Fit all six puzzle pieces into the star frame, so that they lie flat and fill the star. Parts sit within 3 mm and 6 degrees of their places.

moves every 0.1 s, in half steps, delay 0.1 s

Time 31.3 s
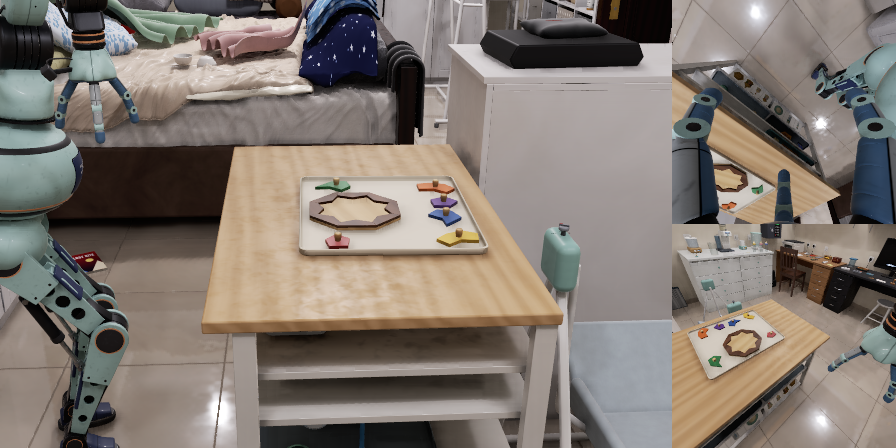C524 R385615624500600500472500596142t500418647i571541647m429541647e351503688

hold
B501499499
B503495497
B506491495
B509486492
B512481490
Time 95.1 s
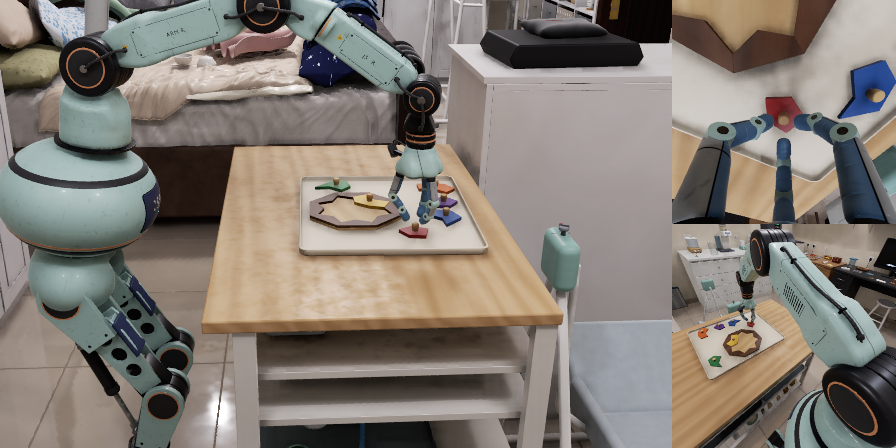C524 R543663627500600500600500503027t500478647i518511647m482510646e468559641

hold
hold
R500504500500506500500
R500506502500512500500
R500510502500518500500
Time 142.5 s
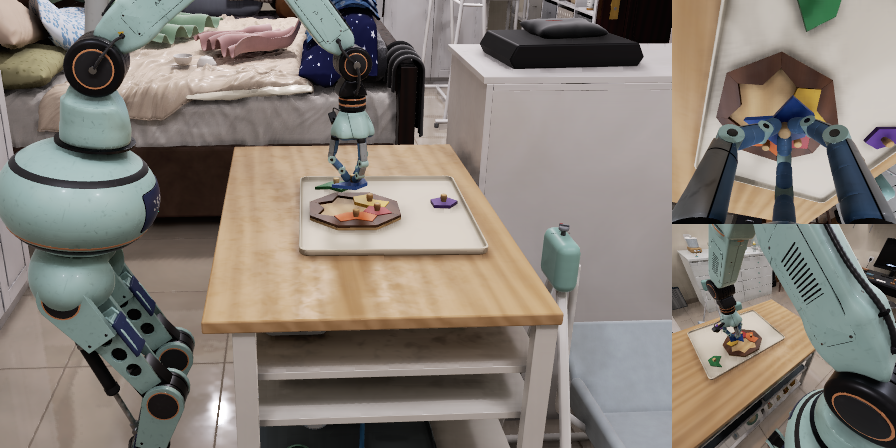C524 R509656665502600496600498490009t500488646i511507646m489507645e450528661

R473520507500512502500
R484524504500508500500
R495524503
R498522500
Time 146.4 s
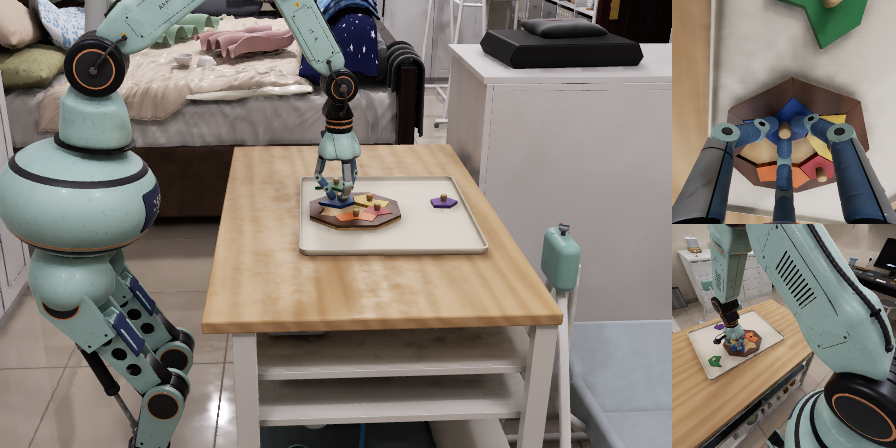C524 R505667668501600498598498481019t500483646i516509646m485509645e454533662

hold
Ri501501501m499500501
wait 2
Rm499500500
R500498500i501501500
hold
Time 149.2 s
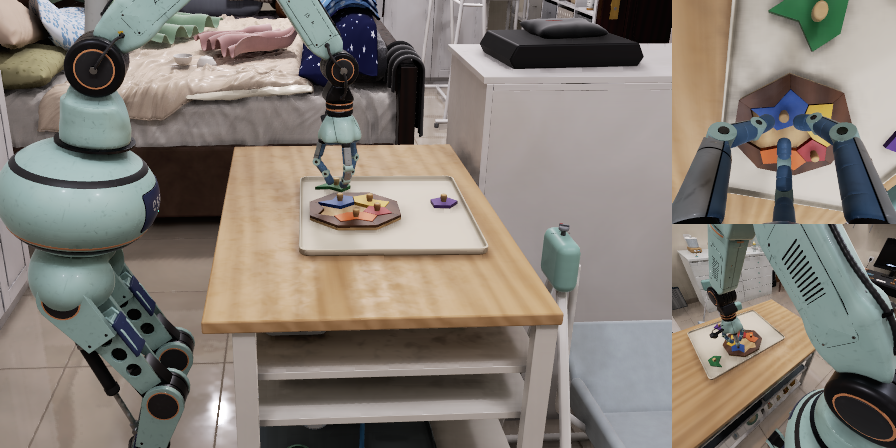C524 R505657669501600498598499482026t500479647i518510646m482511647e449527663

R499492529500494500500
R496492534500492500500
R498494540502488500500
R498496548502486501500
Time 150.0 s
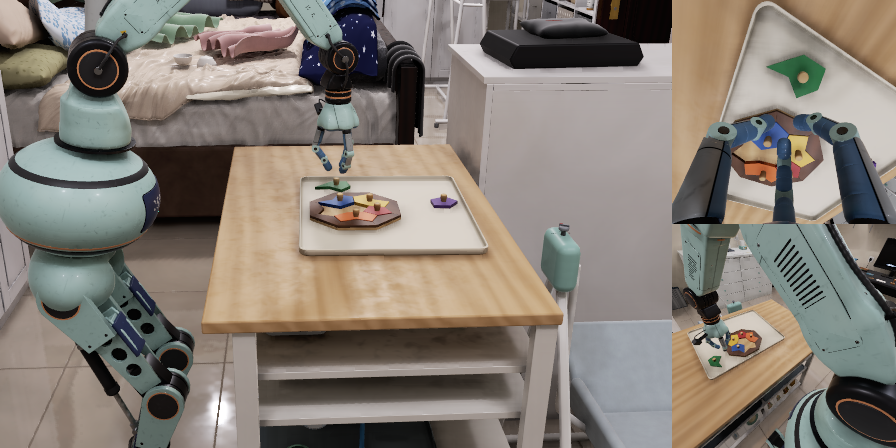C524 R504655688500600499600500501026t500479647i518510646m482511647e448528672

R498512542502488501500
R499514535502490501500
R501514527502494500500
R499516519500496500500
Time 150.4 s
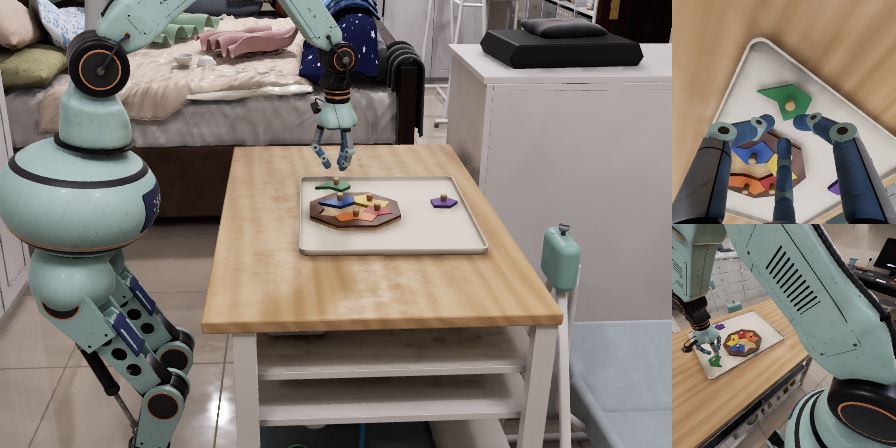C524 R504658697500600500600500509026t500479647i518510646m482511647e450531676

R499516511500496500500
R500516506
R500516502
R500514500
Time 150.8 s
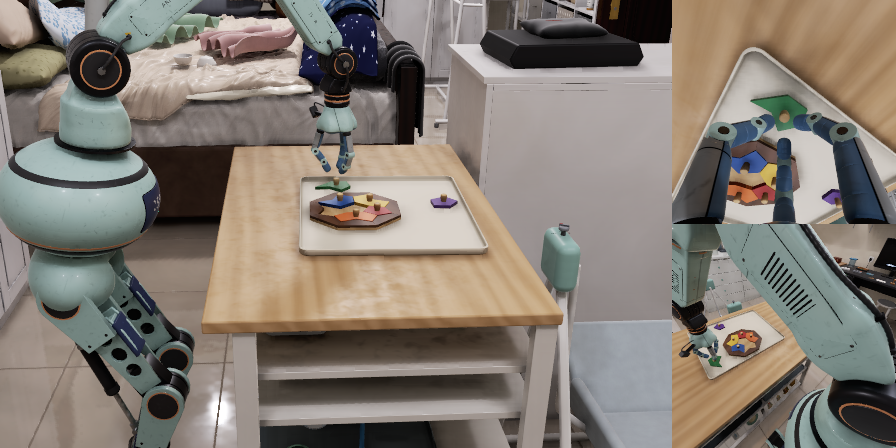C524 R503661699500600500599500512026t500479647i518510646m482511647e451533677

R500508498
hold
hold
hold
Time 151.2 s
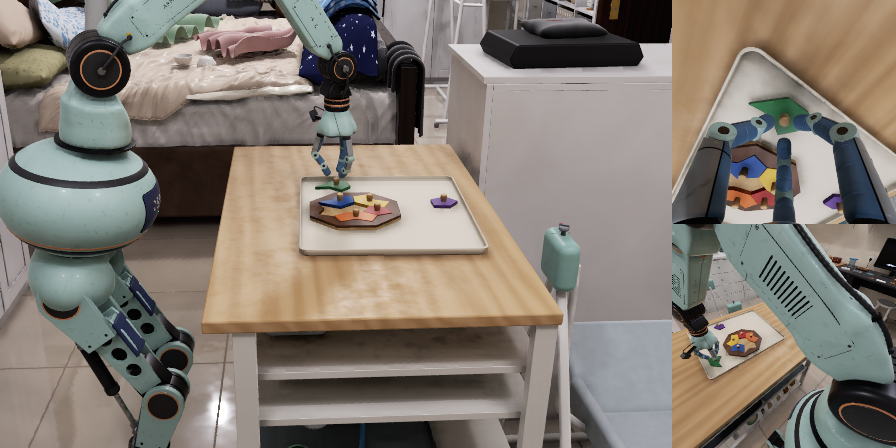C524 R503663699500600500599500511026t500479647i518510646m482511647e451534677

hold
R500504500
R502508500
R501510498
R500512498
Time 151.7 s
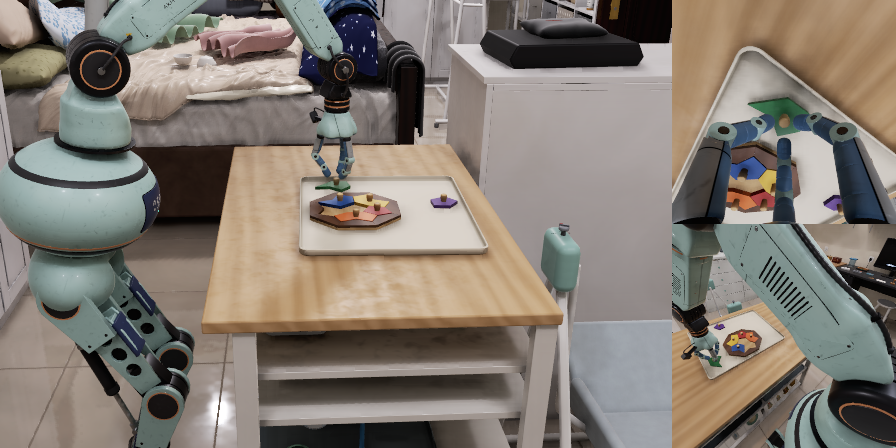C524 R504664699500600500599500511026t500479647i518510646m482511647e452535677

R500512500
R500512500
R500512500
R500512500
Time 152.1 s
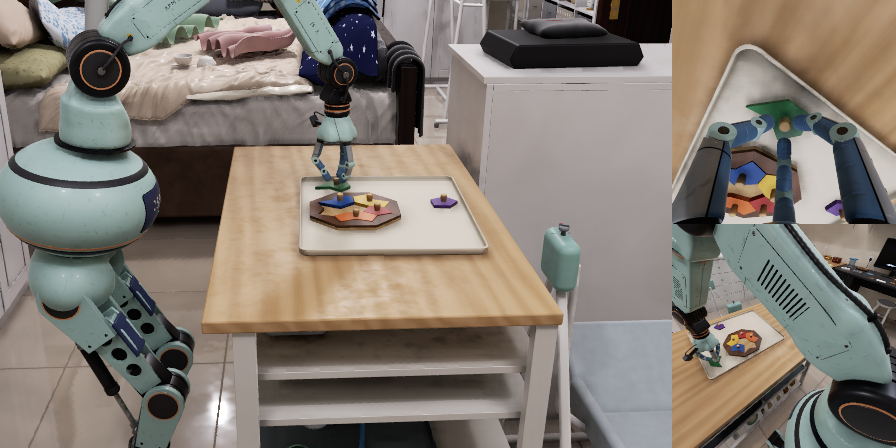C524 R503667699500600500599500511026t500479647i518510646m482511647e453536678

R502510500
R502508500
R500506500
hold
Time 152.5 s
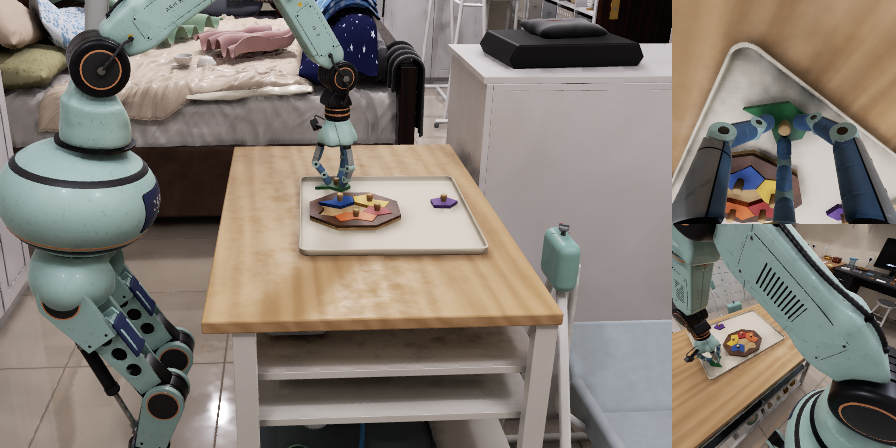C524 R504669699500600500599500511026t500479647i518510646m482511647e454538678

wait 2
Rt500505500i496498500m504497500
hold
Rt500506500m505497500
Rt500504500i496498500m504498500
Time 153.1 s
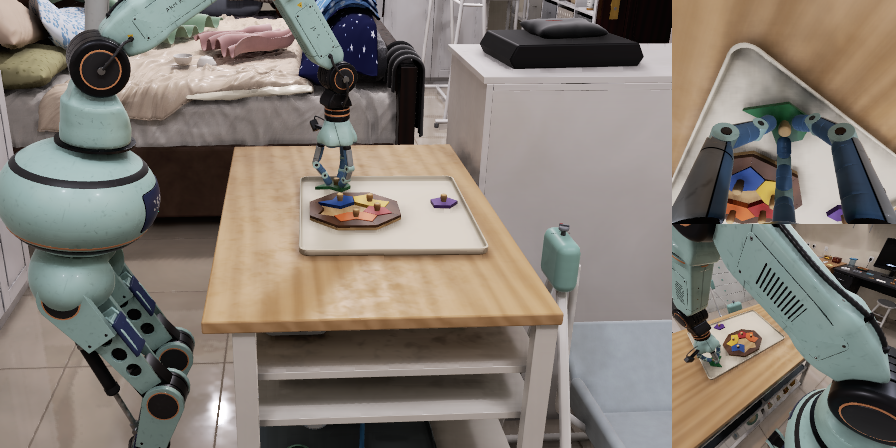C524 R504669699500600500599500511018t500483647i515509646m485509647e454538678

Rt500502499i498499499m503498499
Rt500507497i492495496m508495496
Rt500511495i487492493m513492493
Rt500511495i487492493m513493492
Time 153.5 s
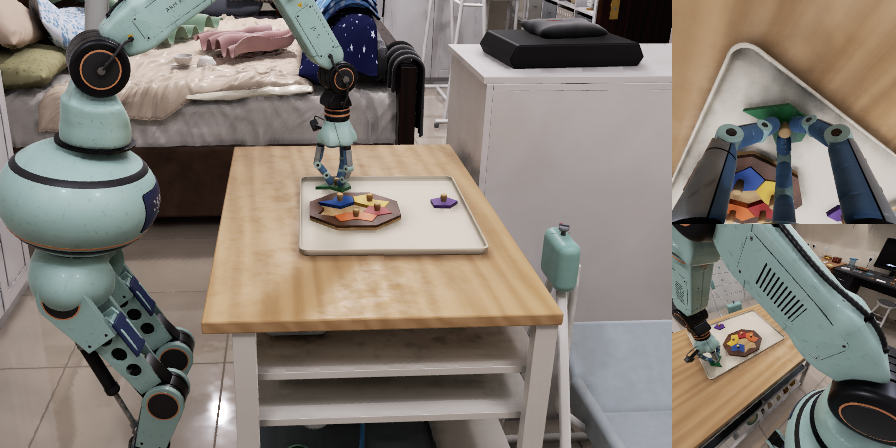C524 R504669699500600500599500511011t500487646i512507645m489506646e454538678

Ri487492493m513493492
Rm513493493
Ri488493493m512494493
Ri488493494
hold
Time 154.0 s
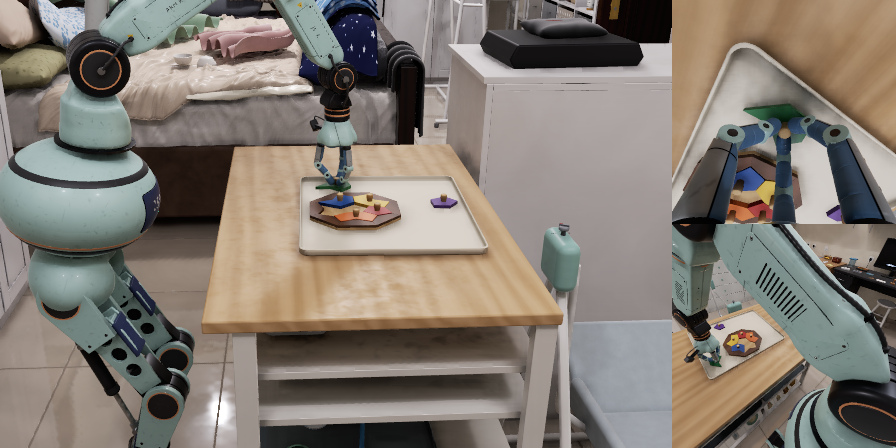C524 R504669699500600500599500511009t500488646i512507645m489506646e454538678

R500496500
R500492500
R500488500t500508496i489493494m511495494
R500484500i490494494m510495494
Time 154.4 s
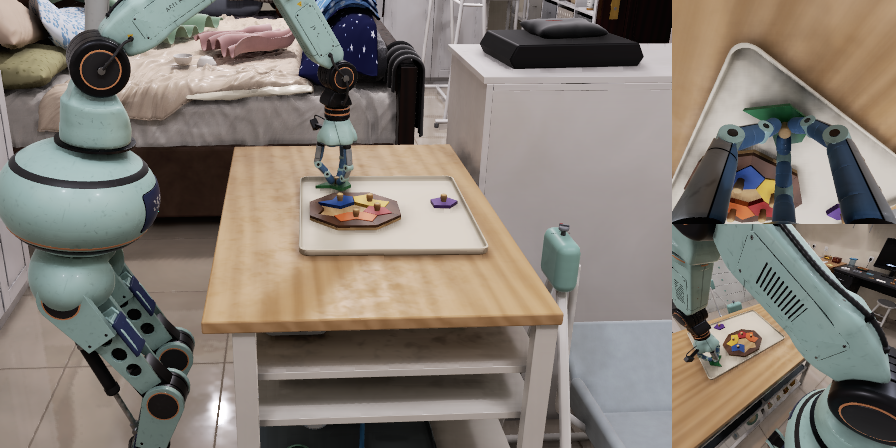C524 R504668699500600500599500511009t500488646i512507646m489506646e453537678

R500480500
R500476500m510495495
R500474498500502500500
R499470494500506500500
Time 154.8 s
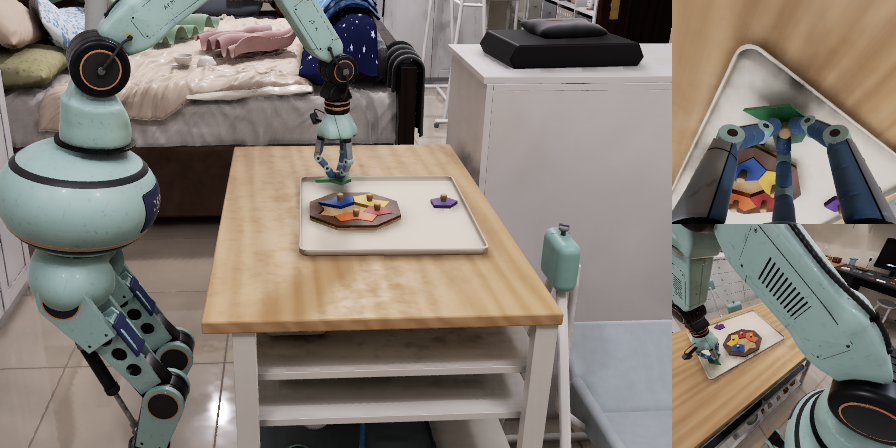C524 R504663699500600500599500511010t500488646i512507646m489506646e451533677

R500468484500514502500
R499470471500522502500
R498474461500528500500
R497480455500532500500
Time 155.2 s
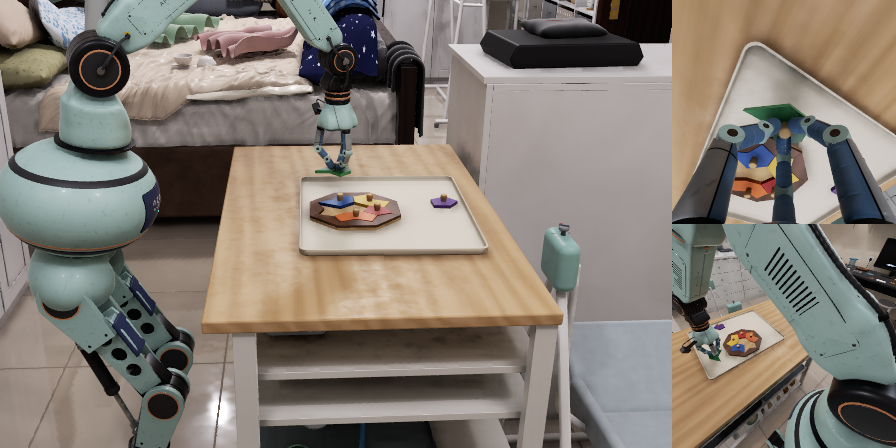C524 R503657694500600501600500499010t500488646i512507646m489506646e448529673

R495488456500532502500
R497492457499534502500
R498494459498534500500
R496494460500534500500
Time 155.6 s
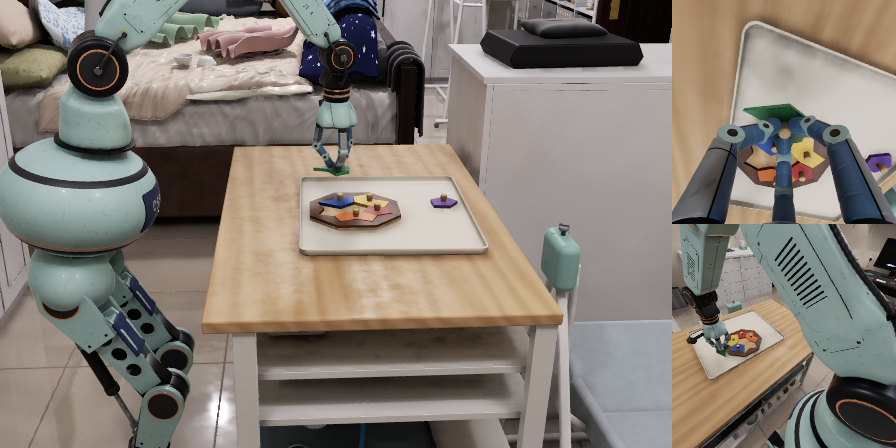C524 R503654685499600500597501474010t500488646i512507646m489506646e447526668

R495496462500534500500
R496496462498534500500
R496498462498534500500
R498500461500534500500
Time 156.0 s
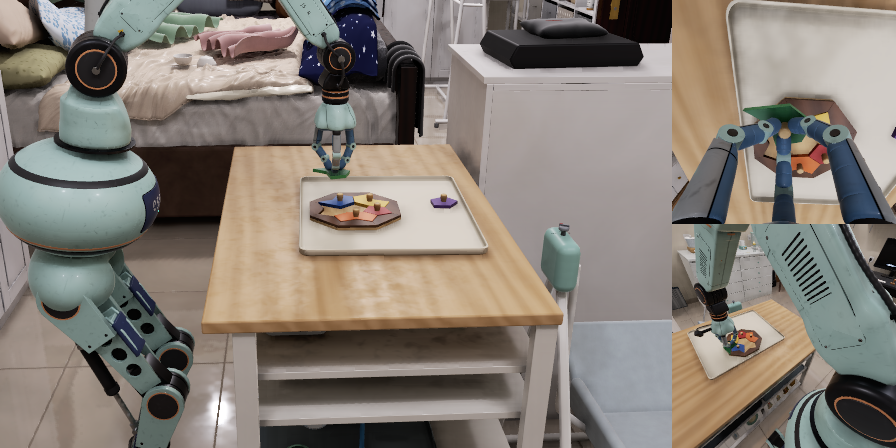C524 R502653676499600500587501451010t500488646i512507646m489506646e446524664

R496502462500532500500
R496502460500534500500
R496504460500534500500
R497506457500532500500
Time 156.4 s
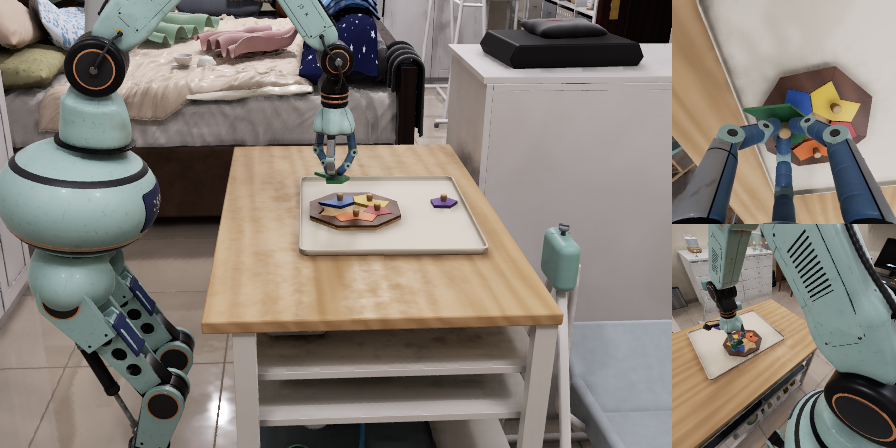C524 R501653668500600501571501430010t500488646i512507646m489506646e446524660

R497508455500532500500
R495512456500532502500
R496516460500528502500
R497520466498520500500
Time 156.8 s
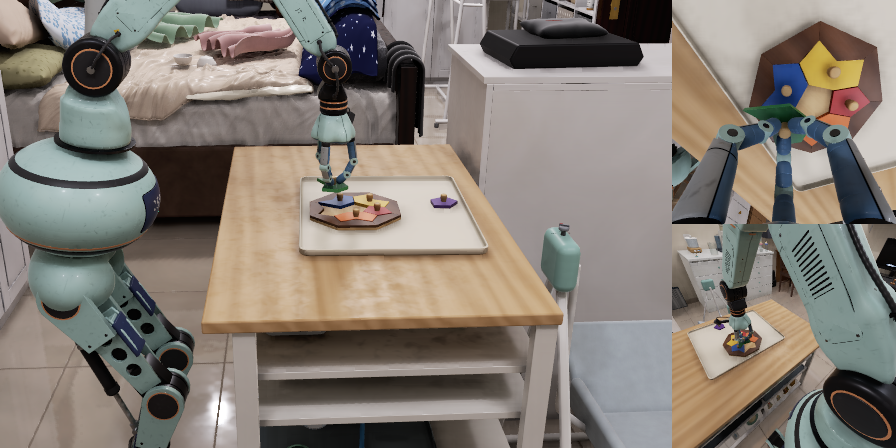C524 R500656658499600502553502415010t500488646i512507646m489506646e447525655

R498522478498514500500
R499524490500508500500
R500522498500504498500
R500520500
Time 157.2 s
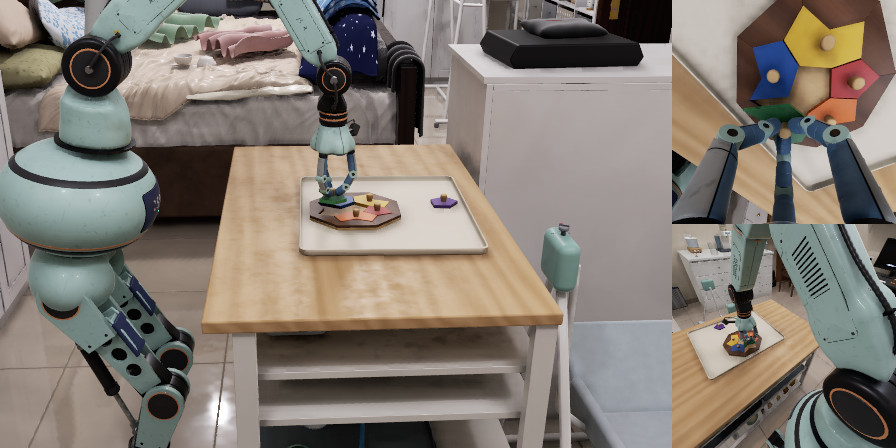C524 R500661654499600501545502411010t500488646i512507646m489506646e450527654

R500516500500500500500
R500514500
R500510500
hold
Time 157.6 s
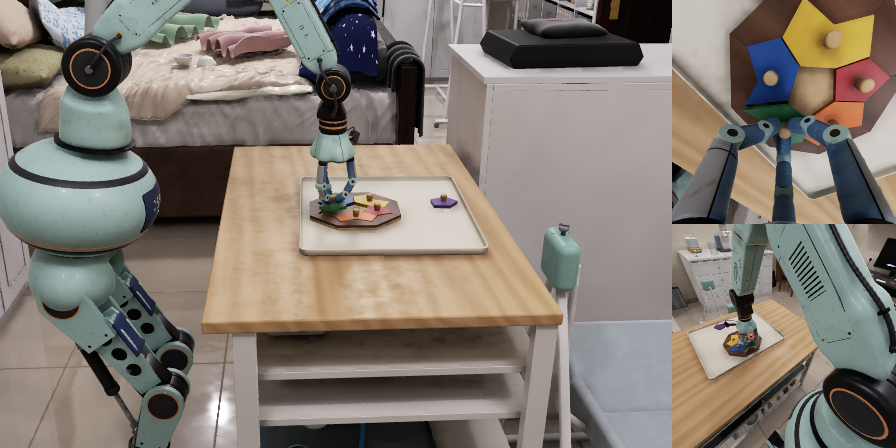C524 R500664654499600501544501410010t500488646i512507646m489506646e452529654

hold
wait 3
R498502500
R498504500500502500500
R498506500
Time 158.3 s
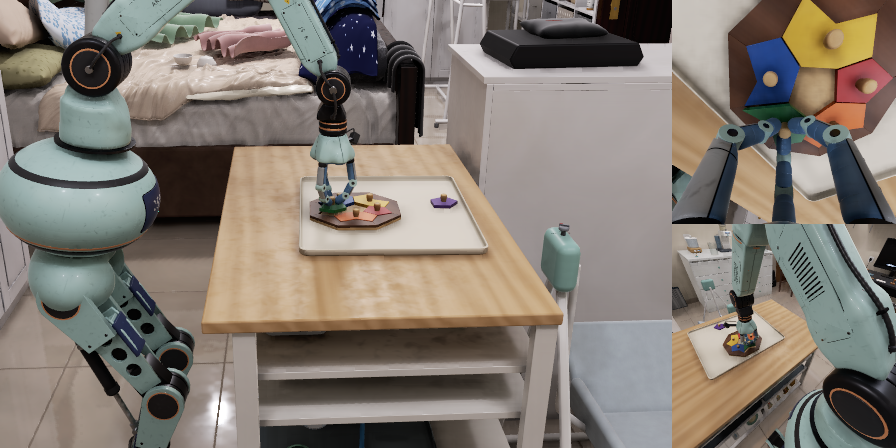C524 R500665654499600501544501410010t500488646i512507646m489506646e452530654

R500506500
R500506500
R500504500
R500504500
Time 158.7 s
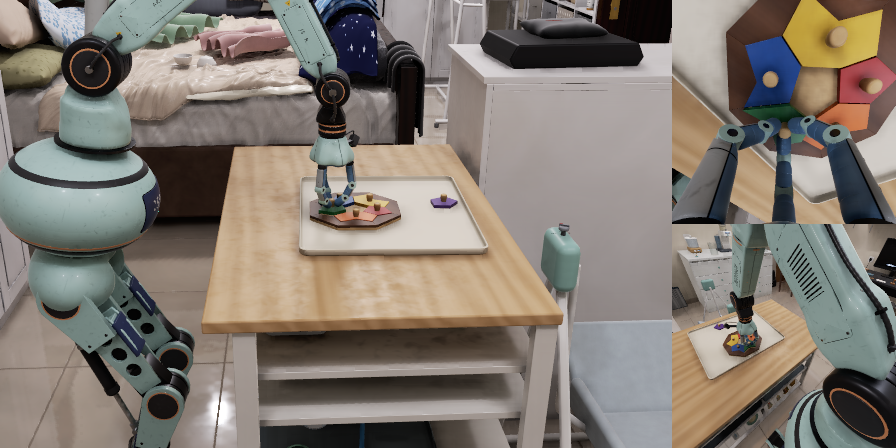C524 R499666654499600501544501410010t500488646i512507646m489506646e452530654

R500504500
R500504500
R500504500
R498504500
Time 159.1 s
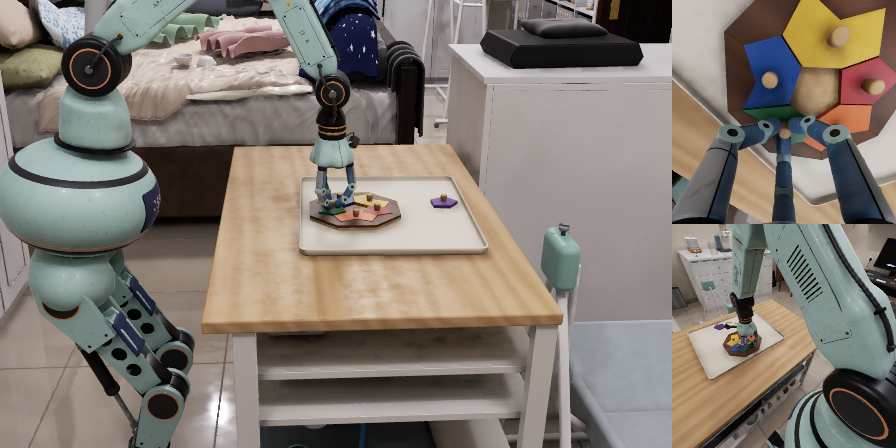C524 R499667654499600501544501410010t500488646i512507646m489506646e453531654

Rm510496495
hold
R500502500
hold
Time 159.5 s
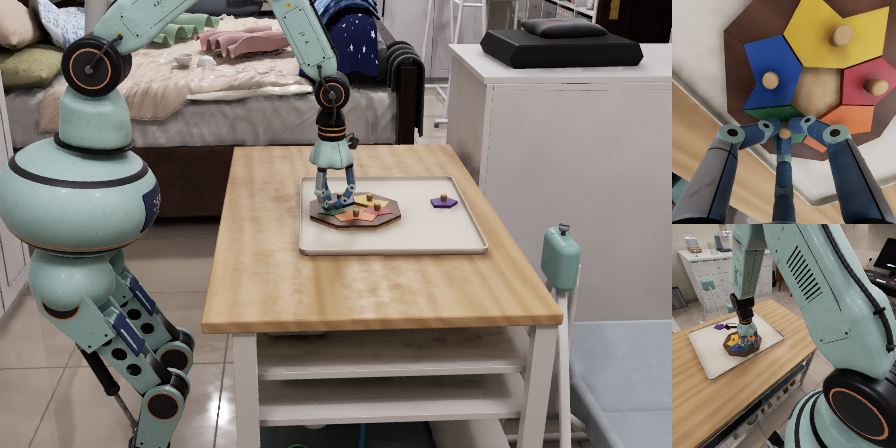C524 R499667654499600501544501410010t500488646i512507646m489506646e453531654

hold
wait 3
Rt500504498i495497497m505498497
Rt500501500i499500500m501500500
Rt500498500i502501500m498501500
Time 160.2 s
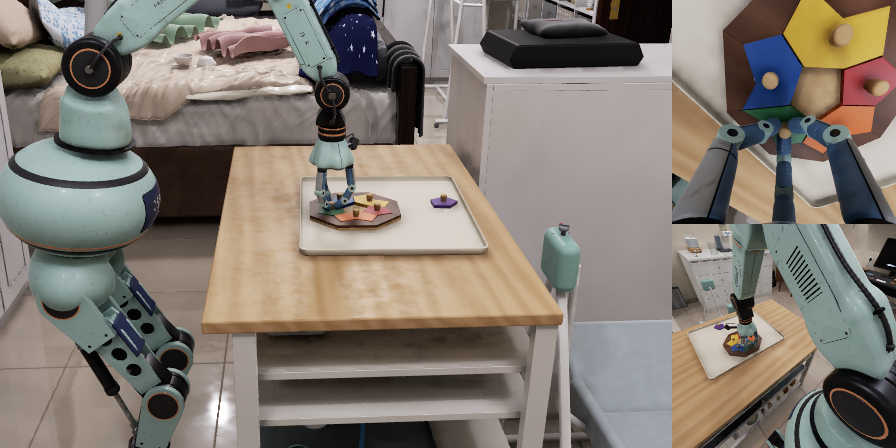C524 R499667654499600501544501410010t500488646i512507646m489506646e453531654

Rt500496500i503502500m496502500
Rt500493500i506503500m494504500
Rt500493500i506503500m494503500
Ri503502500
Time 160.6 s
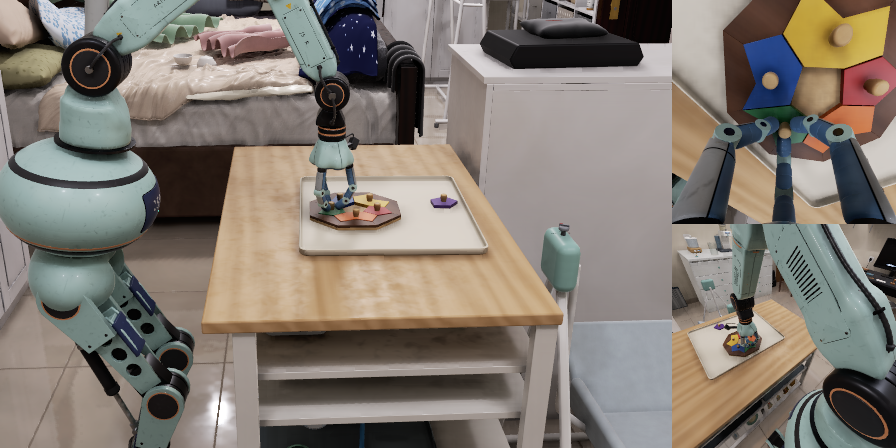C524 R499667654499600501544501410020t500482646i516510646m484509646e453531654

hold
hold
Ri500500501
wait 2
R500498500
hold
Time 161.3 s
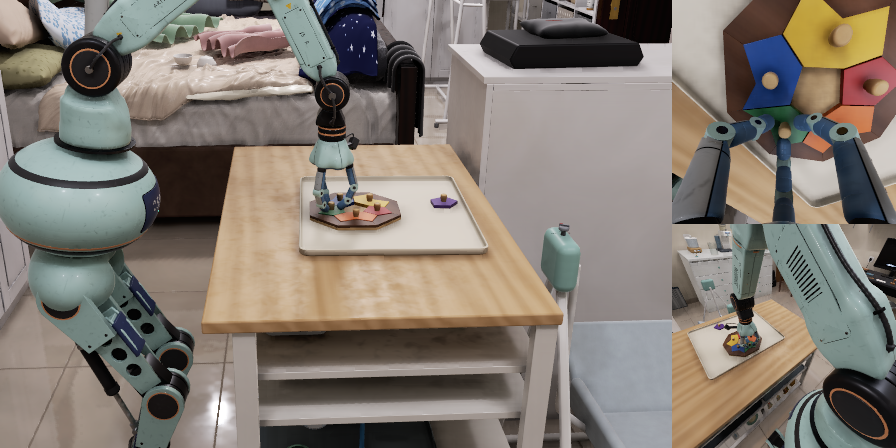C524 R499667654499600501544501410027t500479646i518511647m481510646e453531654

R500498498
R500498498
R500496500
R500494502
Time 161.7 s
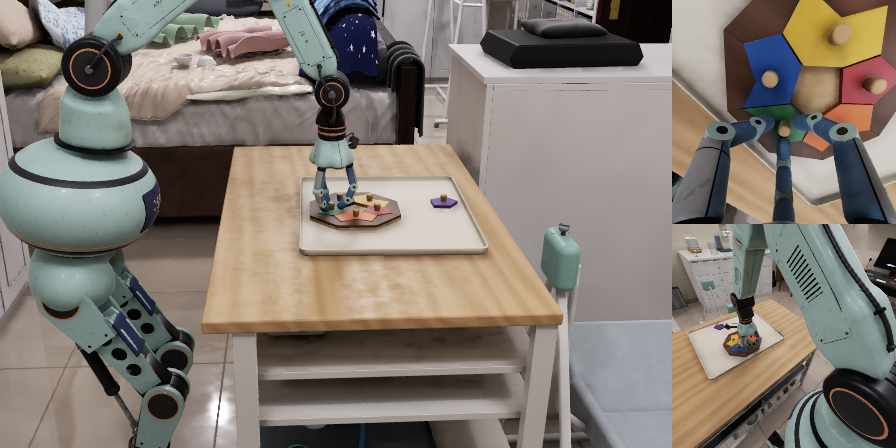C524 R499666654499600501544501410027t500479646i518511647m481510646e453531654

R500492500
R500490500
R500488500
R500486500
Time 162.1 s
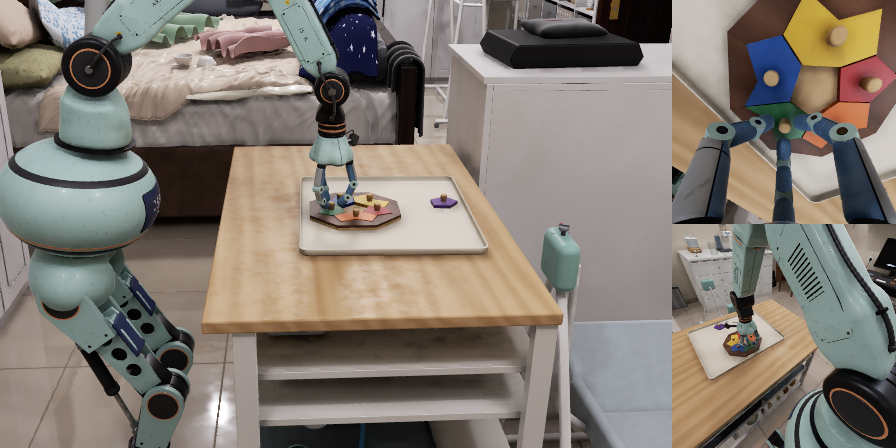C524 R499664654499600501544501410027t500479646i518511647m481510646e452529654

R500486500
R500486500
R500488500
R500490500
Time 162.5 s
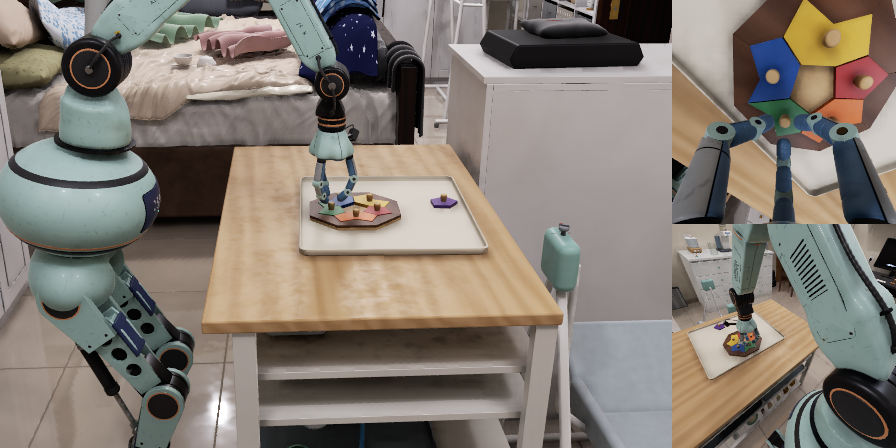C524 R499661654499600501544501410027t500479646i518511647m481510646e450527654

R502492500
hold
hold
hold
R500494500t500501500i497498499m502499500
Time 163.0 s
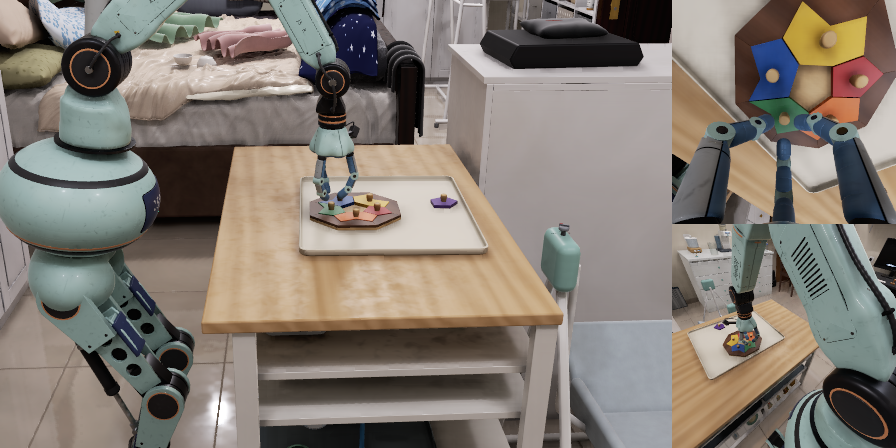C524 R499660654499600501544501410027t500479646i518511647m481510646e449527654

R500490500t500505498i493495496m506497497
R502486501t500500501i500499500m500500501
R507486502t500499501i502501501m499501501
R516486504
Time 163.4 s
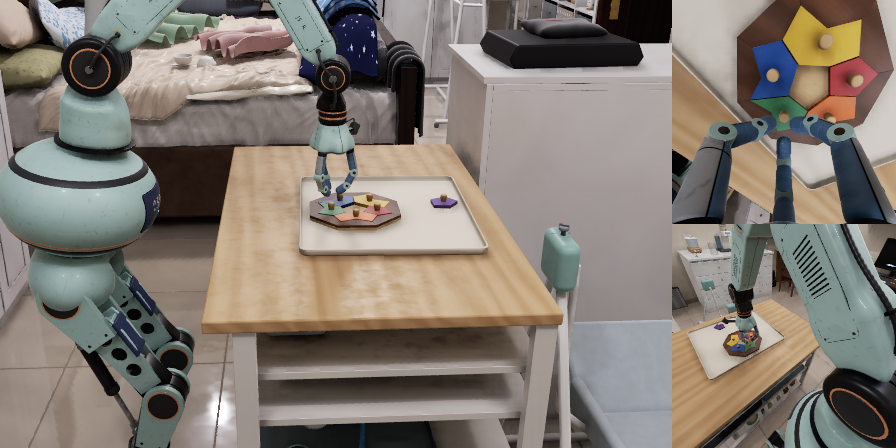C524 R500658654499600501544501410023t500480646i516509646m483509646e448526654

R522490507
R529492507500498498500
R533494508
R540494511500498498500
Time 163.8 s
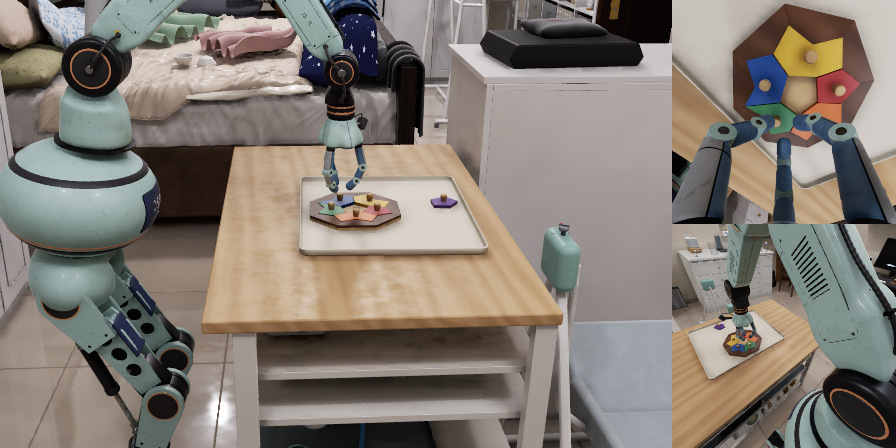C524 R506656656500600501544501410025t500479647i518510647m482510647e449527655

R544496511501496498500
R546496511501496498500
R546498511500496498500
R547498513499496496500
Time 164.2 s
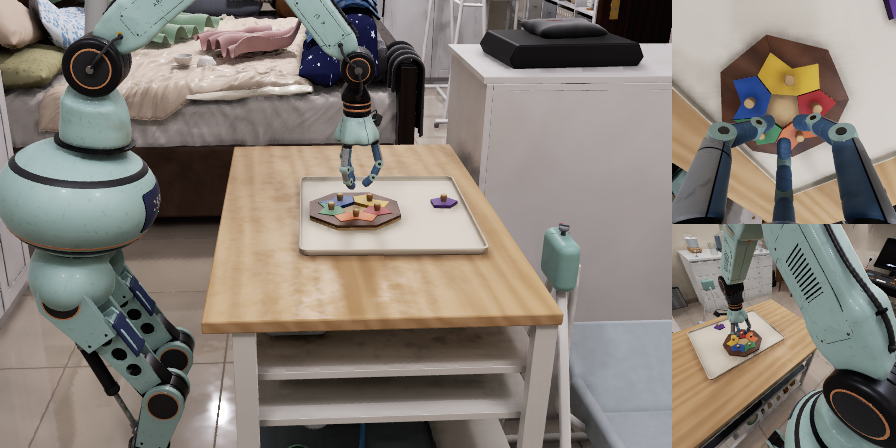C524 R516655658501600501547500412025t500479647i518510647m482510647e453531656

R544498511
R542498510499496496500
R542500510
R542500510501496496500
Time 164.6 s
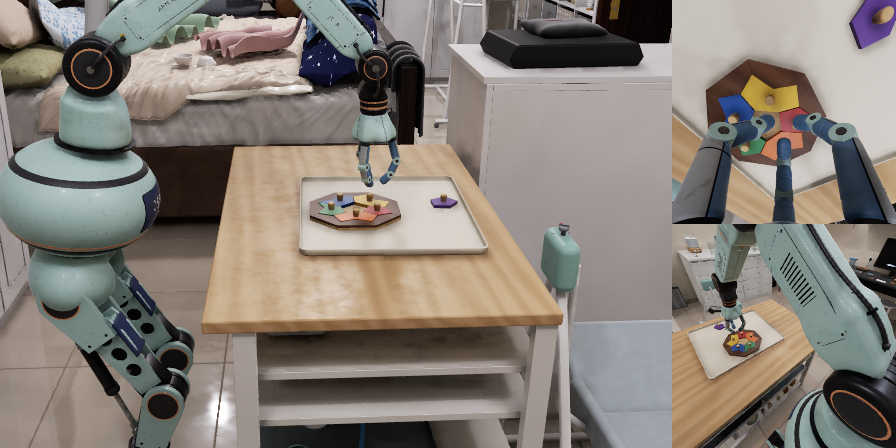C524 R525654661503600500549499413025t500479647i518510647m482510647e457536657

R540500511501496496500
R540500511
R538500511500498498500
R538500511499496496500
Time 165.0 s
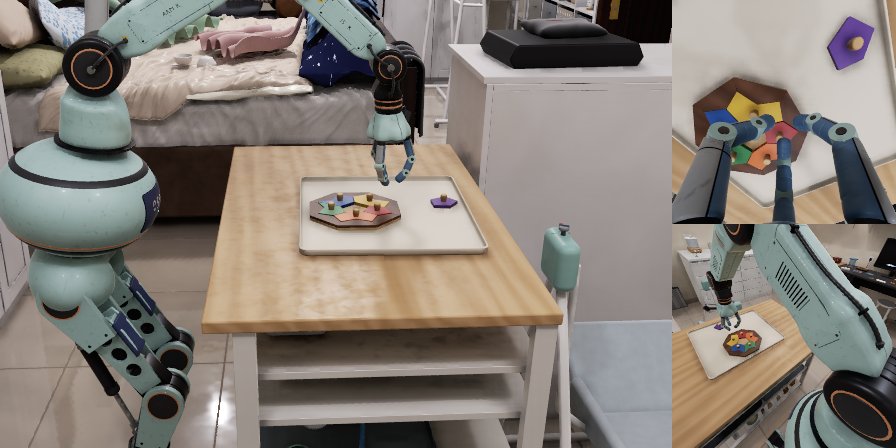C524 R534654663505600501551498414025t500479647i518510647m482510647e460541658

R538502511501496496500
R535504510501496496500
R533504508
R531502509500498498500
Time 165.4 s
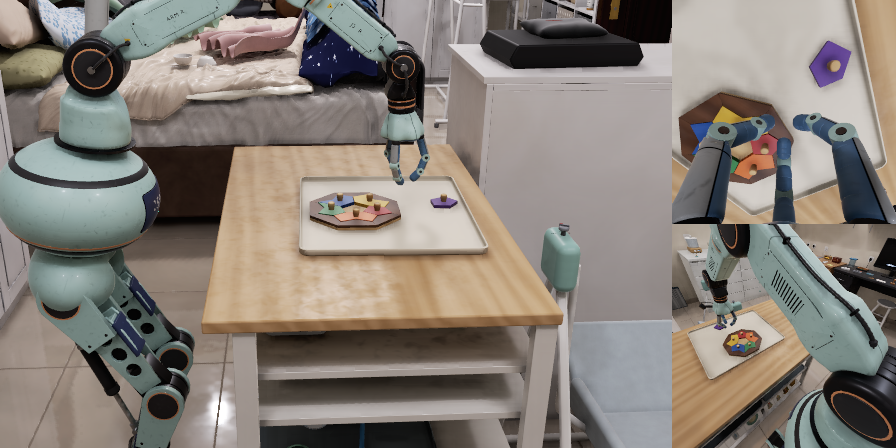C524 R542655665507600501553497415025t500479647i518510647m482510647e463547659

R531502509500498498500
R531502507500496498500
R531502507
R529502507499498496500
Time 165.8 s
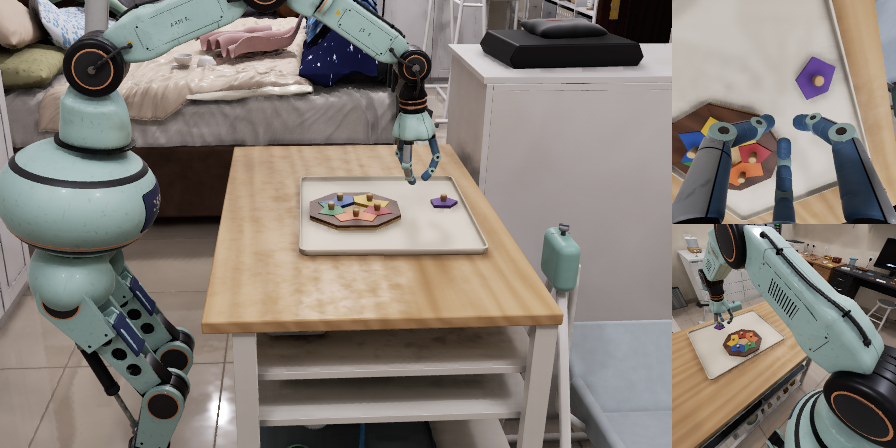C524 R549655667508600501555496417025t500479647i518510647m482510647e466553660

R526504506
R526504506501498498500
R524504506
R524504506500498498500
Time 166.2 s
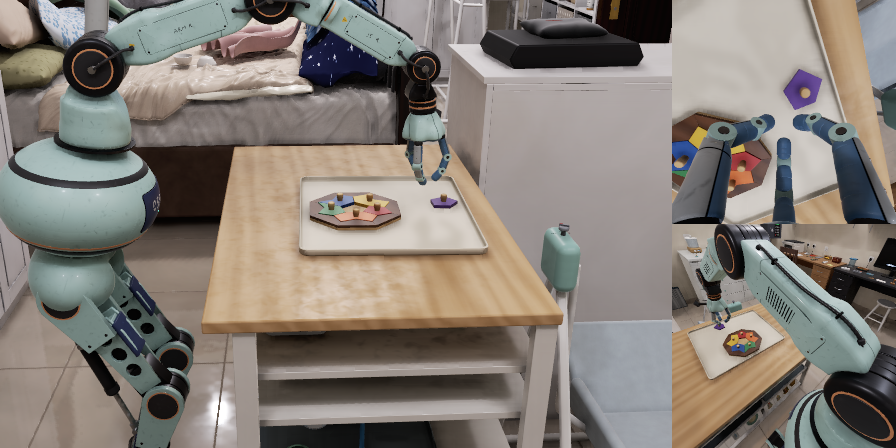C524 R554656668509600501556496417025t500479647i518510647m482510647e469559661

R524506506
R522506507
R520506505500498498500
R517506504
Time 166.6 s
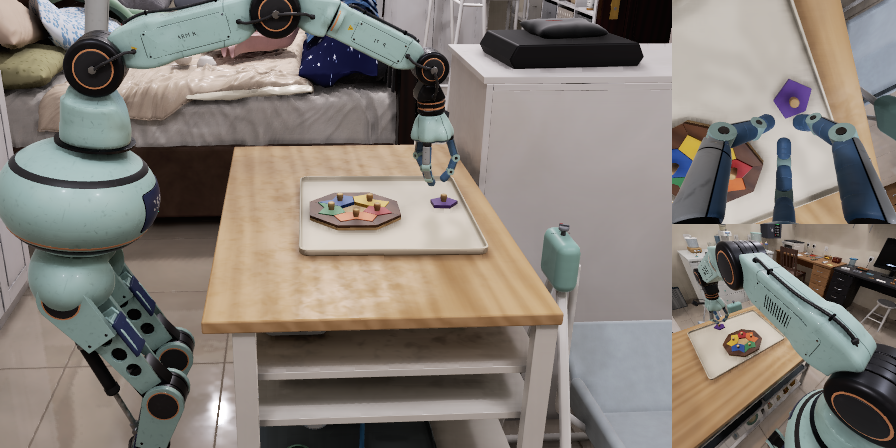C524 R559657669510599501557495418025t500479647i518510647m482510647e471566662

R516506504
R516506504
R516506504
R513508503
